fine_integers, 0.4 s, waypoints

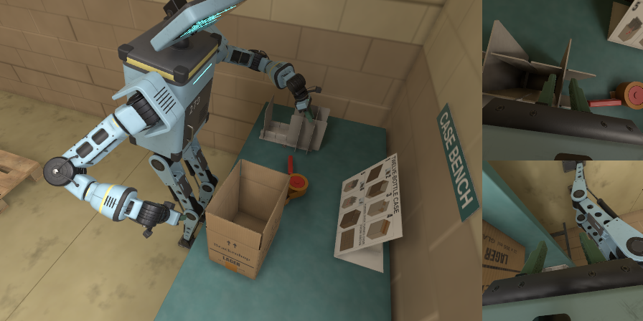R 140 -376 107, 5 57 -82, -100 9 0, 60. L 553 323 211, 53 0 -85, -1 -100 -1, 26. Base. Camera 554 -892 1070, -20 67 -72, 95 32 4
14038,-37629,10703,-17721,19428,5615,5989,55273,32296,21137,-30135,173,-8681,2551,0,0,0

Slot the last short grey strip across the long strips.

14039,-37613,10727,-17762,19465,5675,5989,50527,33628,24823,-30647,5225,-8762,3469,-8,-67,-6
